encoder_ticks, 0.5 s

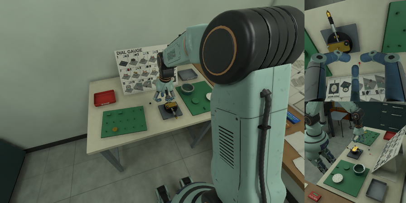R joints 1 20 101 0 50 -50, 475 -9 116, 0 0 -100, 66 75 0, 25, tips 0 -21 132, 18 11 132, -18 10 133. Torso joints 255. Base. Head -17 50. Camera 47 187 649, 62 -19 -77, -29 -96 0
2061,2277,3192,2052,2620,1475,25,0,-21,132,18,11,132,-18,10,133,255,0,0,2048,1854,2616

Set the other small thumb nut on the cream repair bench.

2091,2249,3267,2056,2575,1487,25,0,-20,132,18,11,132,-18,10,133,255,0,0,2048,1854,2616
